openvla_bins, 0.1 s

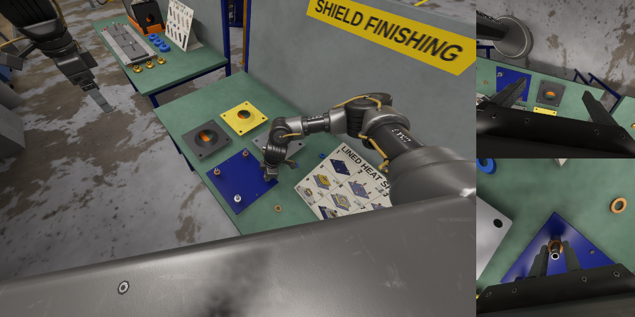R 137 79 793, 0 53 85, 0 85 -53, 28. L -388 -174 474, 0 53 85, -64 -65 41, 110. Base. Head -10 58. Camera 773, 0 -53 -85

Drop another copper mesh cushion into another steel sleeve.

128 127 128 128 128 128 96 128 128 128 128 128 128 255 128 128 128 128 128
